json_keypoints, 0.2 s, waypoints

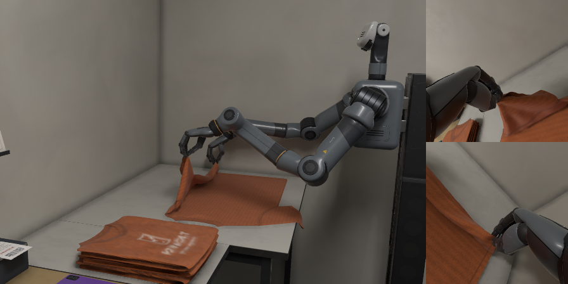R 763 -216 72, -3 -2 -100, 97 24 -3, 0, tips 18 44 121, 25 58 124, 6 61 125, -13 53 121. L 716 275 210, 34 7 -94, -91 -21 -35, 0, tips 16 -49 119, 24 -55 124, 6 -55 124, -13 -51 121. Base. Camera 128 1737 550, 31 -93 -18, -95 -32 3
{"right": {"points": [765.9, -213.9, 191.6, 752.9, -218.1, 71.9, 772.3, -213.4, 71.3], "thumb": [17.5, 43.7, 120.6], "index": [24.5, 58.3, 124.5], "middle": [5.6, 60.8, 125.1], "ring": [-13.1, 53.4, 121.2]}, "left": {"points": [675.0, 266.2, 322.1, 706.7, 273.0, 206.2, 725.0, 277.2, 213.1], "thumb": [16.1, -49.2, 119.0], "index": [24.2, -54.7, 123.8], "middle": [5.6, -54.9, 123.8], "ring": [-12.9, -50.9, 121.1]}, "base": [0.0, 0.0, 0.000]}

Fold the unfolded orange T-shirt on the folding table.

{"right": {"points": [759.8, -213.8, 196.8, 747.7, -218.0, 77.1, 767.1, -213.2, 76.6], "thumb": [20.5, 64.3, 110.4], "index": [23.5, 41.5, 117.4], "middle": [5.6, 50.3, 120.6], "ring": [-13.2, 53.3, 121.3]}, "left": {"points": [667.9, 266.3, 326.7, 700.4, 273.0, 210.9, 718.7, 277.2, 218.0], "thumb": [20.8, -65.5, 110.3], "index": [23.2, -40.1, 117.6], "middle": [5.6, -48.4, 119.7], "ring": [-13.0, -50.8, 121.1]}, "base": [-22.9, 0.0, 0.000]}
